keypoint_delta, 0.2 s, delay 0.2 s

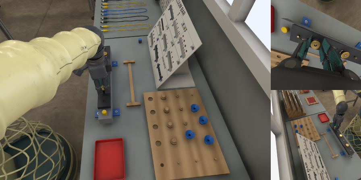R -149 562 450, 0 100 0, -19 0 98, 35. Camera 668, -2 80 60, 100 3 0

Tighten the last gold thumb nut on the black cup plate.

R500500500507501542494501457
